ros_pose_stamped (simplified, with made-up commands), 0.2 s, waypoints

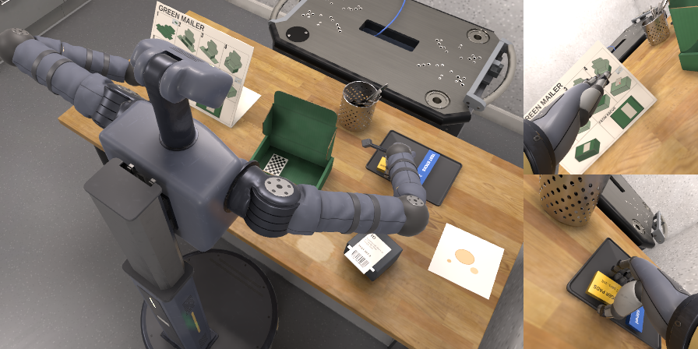R 635 -321 774, 0 0 -100, 99 12 0, 65, tips 15 7 124, 21 87 125, 4 89 125, -12 87 122, -27 86 110. L 402 343 918, 25 -7 -97, -93 26 -26, 29, tips 55 -104 74, 27 -144 97, 4 -153 102, -18 -145 98, -40 -123 86. Base. Camera -338 -490 2063, 45 32 -83, 59 -81 0
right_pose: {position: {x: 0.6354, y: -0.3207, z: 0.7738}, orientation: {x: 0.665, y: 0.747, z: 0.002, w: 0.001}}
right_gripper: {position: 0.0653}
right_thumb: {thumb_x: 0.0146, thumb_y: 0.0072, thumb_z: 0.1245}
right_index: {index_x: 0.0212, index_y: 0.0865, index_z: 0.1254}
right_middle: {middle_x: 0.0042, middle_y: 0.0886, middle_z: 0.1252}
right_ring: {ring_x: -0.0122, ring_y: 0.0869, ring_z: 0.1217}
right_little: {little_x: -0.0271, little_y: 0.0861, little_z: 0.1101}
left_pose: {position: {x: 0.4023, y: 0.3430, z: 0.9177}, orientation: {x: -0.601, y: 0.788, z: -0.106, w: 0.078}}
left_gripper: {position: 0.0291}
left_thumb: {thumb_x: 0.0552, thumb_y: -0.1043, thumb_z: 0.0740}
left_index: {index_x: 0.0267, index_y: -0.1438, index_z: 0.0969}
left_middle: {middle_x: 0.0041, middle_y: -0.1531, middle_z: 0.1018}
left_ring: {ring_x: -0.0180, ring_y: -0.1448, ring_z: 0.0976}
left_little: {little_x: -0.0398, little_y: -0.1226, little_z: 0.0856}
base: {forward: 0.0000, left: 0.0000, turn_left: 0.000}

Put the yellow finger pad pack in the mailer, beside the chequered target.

right_pose: {position: {x: 0.6344, y: -0.3213, z: 0.7709}, orientation: {x: 0.665, y: 0.747, z: 0.001, w: 0.001}}
right_gripper: {position: 0.0585}
right_thumb: {thumb_x: 0.0146, thumb_y: 0.0119, thumb_z: 0.1244}
right_index: {index_x: 0.0212, index_y: 0.0820, index_z: 0.1254}
right_middle: {middle_x: 0.0042, middle_y: 0.0837, middle_z: 0.1252}
right_ring: {ring_x: -0.0122, ring_y: 0.0828, ring_z: 0.1217}
right_little: {little_x: -0.0280, little_y: 0.0867, little_z: 0.1092}
left_pose: {position: {x: 0.4026, y: 0.3435, z: 0.9177}, orientation: {x: -0.601, y: 0.788, z: -0.105, w: 0.078}}
left_thumb: {thumb_x: 0.0553, thumb_y: -0.1047, thumb_z: 0.0742}
left_index: {index_x: 0.0268, index_y: -0.1438, index_z: 0.0974}
left_middle: {middle_x: 0.0033, middle_y: -0.1523, middle_z: 0.1028}
left_ring: {ring_x: -0.0173, ring_y: -0.1453, ring_z: 0.0966}
left_little: {little_x: -0.0399, little_y: -0.1227, little_z: 0.0855}
base: {forward: 0.0000, left: 0.0000, turn_left: 0.001}
